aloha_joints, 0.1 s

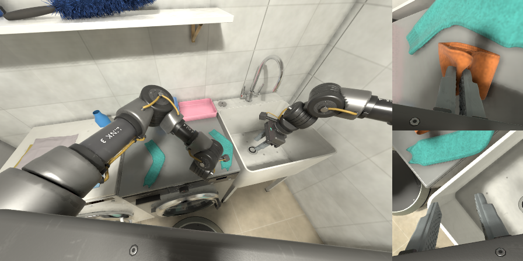R joints 95 49 -105 111 -59 6 71, 497 -249 441, 5 34 -94, 99 -15 0, 44. L joints 84 -11 -124 106 -70 -60 120, 480 -43 344, 69 -22 -69, -72 -6 -69, 7. Torso joints 805. Base. Head 5 50. Camera 127 6 947, 64 6 -77, 9 -100 0
[1.462, -0.185, -2.164, 1.855, -1.217, -1.050, 2.092, 0.06, 1.666, 0.858, -1.839, 1.942, -1.034, 0.102, 1.244, 0.40, 0.805, 0.000, 0.000, 0.000, 0.089, 0.871]

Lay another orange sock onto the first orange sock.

[1.460, -0.187, -2.164, 1.856, -1.224, -1.051, 2.098, 0.06, 1.666, 0.858, -1.839, 1.942, -1.034, 0.102, 1.244, 0.40, 0.805, 0.000, 0.000, 0.000, 0.089, 0.871]
